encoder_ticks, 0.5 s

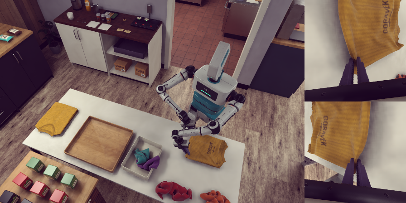R joints 69 22 -99 106 82 -53 58, 311 70 36, -19 46 -87, 34 -80 -50, 8. L joints 80 2 -110 51 86 -97 -106, 503 155 35, -19 47 -86, -34 79 50, 10. Torso joints 405. Base. Camera 1290 523 1721, -45 -45 -77, -71 71 -1
2839,2302,919,3250,2981,1447,2703,8,2962,2072,794,2628,3027,948,841,10,405,0,0,2048

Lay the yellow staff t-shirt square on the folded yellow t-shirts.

2905,2277,960,3289,3022,1370,2766,5,3028,2149,843,2752,3051,904,871,5,405,0,0,2048
